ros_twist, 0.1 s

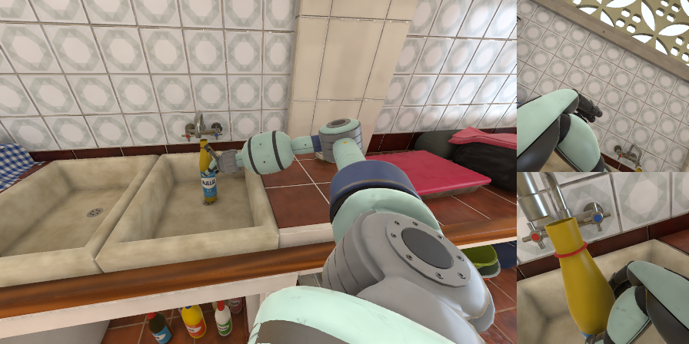R 648 -494 875, 70 25 -67, 33 -94 0, 52, tips 15 13 124, 21 81 126, 4 80 125, -13 74 122. L 551 78 1180, -9 -96 -25, -89 19 -42, 96, tips 15 12 123, 21 -106 124, 4 -106 125, -13 -107 122. Camera 101 -74 1273, 49 -70 -52, -81 -58 1

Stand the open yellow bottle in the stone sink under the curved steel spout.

right_twist: {linear: {x: 0.042, y: 0.011, z: -0.006}, angular: {x: 0.00, y: 0.00, z: 0.00}}
right_gripper: {position: 0.038}
right_thumb: {thumb_x: 0.000, thumb_y: 0.000, thumb_z: 0.000}
right_index: {index_x: 0.000, index_y: 0.000, index_z: 0.000}
right_middle: {middle_x: 0.000, middle_y: 0.000, middle_z: 0.000}
right_ring: {ring_x: 0.000, ring_y: 0.000, ring_z: 0.000}
left_twist: {linear: {x: 0.000, y: 0.000, z: 0.000}, angular: {x: 0.00, y: 0.00, z: 0.00}}
left_gripper: {position: 0.096}
left_thumb: {thumb_x: 0.000, thumb_y: 0.000, thumb_z: 0.000}
left_index: {index_x: 0.000, index_y: 0.000, index_z: 0.000}
left_middle: {middle_x: 0.000, middle_y: 0.000, middle_z: 0.000}
left_ring: {ring_x: 0.000, ring_y: 0.000, ring_z: 0.000}
